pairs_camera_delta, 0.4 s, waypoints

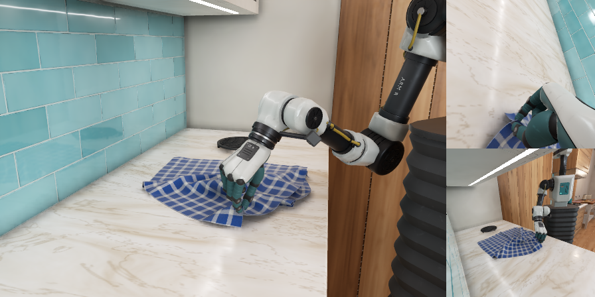R 39 123 788, -10 90 42, -69 24 -68, 0, tips 16 39 123, 16 55 124, 6 45 64, -10 43 57, -22 42 51. Camera 376, 0 -96 -27

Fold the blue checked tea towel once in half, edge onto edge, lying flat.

position x=-4 y=-22 z=+6 rotation rx=+0.7 ry=+1.9 rz=-1.2 thumb thumb_x=+0 thumb_y=+3 thumb_z=-1 index index_x=+1 index_y=-2 index_z=+0 middle middle_x=+0 middle_y=+0 middle_z=+0 ring ring_x=+0 ring_y=+0 ring_z=+0 little little_x=+0 little_y=+0 little_z=+0
